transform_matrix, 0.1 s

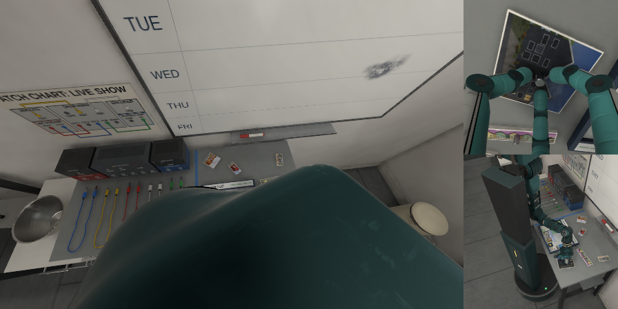R 24 -309 852, 0 0 -100, 77 63 0, 25, tips 0 -21 153, 18 10 152, -18 10 153. Base. Head -39 63. Camera 80 -40 1686, 36 -29 -89, -63 -78 0
matrix: -0.635 0.773 -0.001 0.024 0.773 0.635 0.001 -0.309 0.001 0.000 -1.000 0.852; gripper: 0.025; thumb: 0.000 -0.021 0.153; index: 0.018 0.010 0.152; middle: -0.018 0.010 0.153
base: 0.000 0.000 0.000
head: -0.681 1.092

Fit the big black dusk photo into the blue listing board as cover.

matrix: -0.633 0.775 0.002 0.024 0.775 0.633 -0.003 -0.309 -0.004 -0.001 -1.000 0.846; gripper: 0.015; thumb: 0.000 -0.015 0.153; index: 0.014 0.008 0.152; middle: -0.013 0.007 0.153
